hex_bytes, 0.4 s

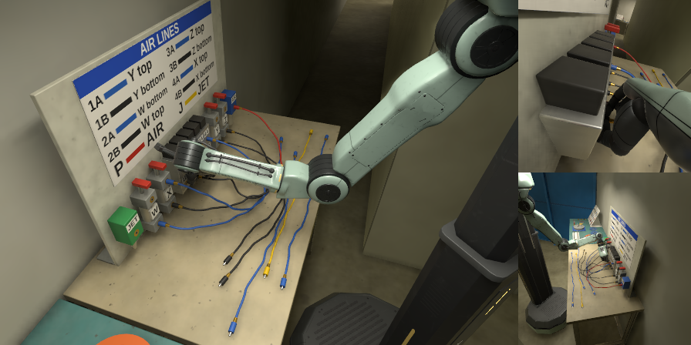R -201 712 796, -32 93 17, 48 0 88, 0, tips 20 42 129, 24 68 131, 8 54 75, -14 53 66. Base. Camera 762, 0 66 76, 100 0 0

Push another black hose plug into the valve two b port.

77B81B7ED8887F568BFEE7F17DC80C7F98258118007F382D8007E582F800800800
